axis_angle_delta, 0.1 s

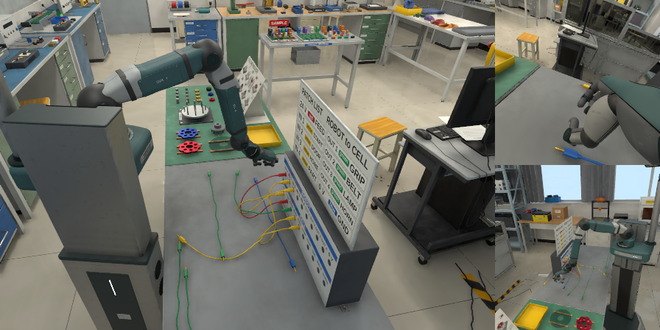R 419 -465 67, 38 5 -92, 13 -99 -1, 14, tips 17 26 106, 17 68 108, 7 44 74. Base. Camera -725 -462 889, 81 5 -58, 7 -100 1

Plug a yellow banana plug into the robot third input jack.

position: -0.7 -5.1 -1.1; rotation: -0.16 -0.03 -0.99 3.0; gripper: 1.5; thumb: -0.1 0.1 0.0; index: 0.0 0.0 0.0; middle: 0.0 0.0 0.0
